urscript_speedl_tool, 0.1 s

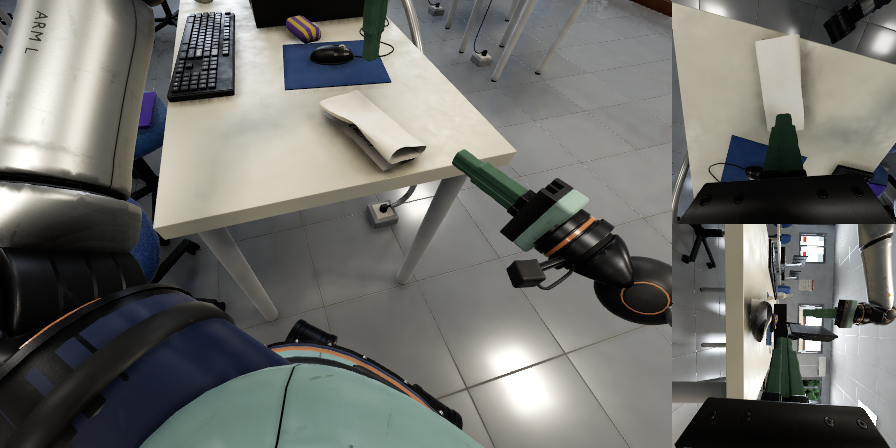R 180 265 286, -57 -1 82, 6 -100 4, 0. L 53 194 452, -2 100 1, -83 0 -56, 0. Camera 1082, 0 83 56, 100 0 0

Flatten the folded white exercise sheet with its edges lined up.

speedl(in_tool([0.057, -0.016, 0.180, -0.04, -0.13, 0.01]), a=5) # right
rq_move(255) # right
speedl(in_tool([0.095, -0.077, 0.108, 0.01, 0.00, 0.05]), a=5) # left
rq_move(254) # left
